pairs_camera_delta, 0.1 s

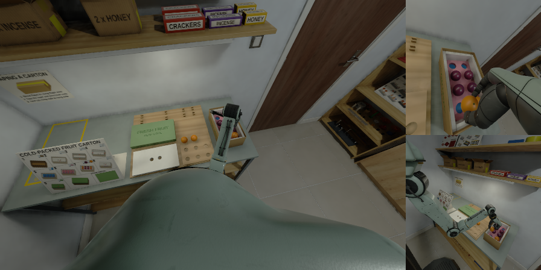R 156 -41 880, -10 66 75, 51 -61 61, 25, tips 19 26 149, 20 86 150, 8 54 76, -13 52 68. Base. Head -12 57. Camera 890, 0 -54 -84

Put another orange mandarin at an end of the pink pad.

position x=+10 y=+14 z=+26 rotation rx=-2.6 ry=-0.8 rz=+0.8 grip=-15 thumb thumb_x=+1 thumb_y=+11 thumb_z=-2 index index_x=+1 index_y=-10 index_z=-2 middle middle_x=+0 middle_y=+0 middle_z=+0 ring ring_x=+0 ring_y=+0 ring_z=+0 | base forward=+0 left=+0 turn_left=+0.0 | head pan=-0.1 tilt=+0.0
